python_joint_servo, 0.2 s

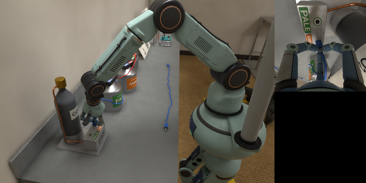R joints -22 42 92 -30 41 75, 556 150 929, 20 -24 -95, 84 -46 29, 13, tips 0 -15 132, 12 8 132, -12 7 133. Torso joints 316. Base. Camera 228 778 1516, 16 -83 -53, -98 -20 1
arm.servo_j([-0.391, 0.730, 1.598, -0.527, 0.713, 1.303])
arm.gripper.move(0.013)
arm.move_thumb(0.000, -0.015, 0.132)
arm.move_index(0.012, 0.008, 0.132)
arm.move_middle(-0.012, 0.007, 0.133)
torso.move(0.316)
base.move(0.000, 0.000, 0.000)

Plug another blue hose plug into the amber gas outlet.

arm.servo_j([-0.390, 0.746, 1.596, -0.534, 0.703, 1.312])
arm.gripper.move(0.000)
arm.move_thumb(0.000, -0.005, 0.126)
arm.move_index(-0.002, -0.001, 0.121)
arm.move_middle(0.003, -0.001, 0.121)
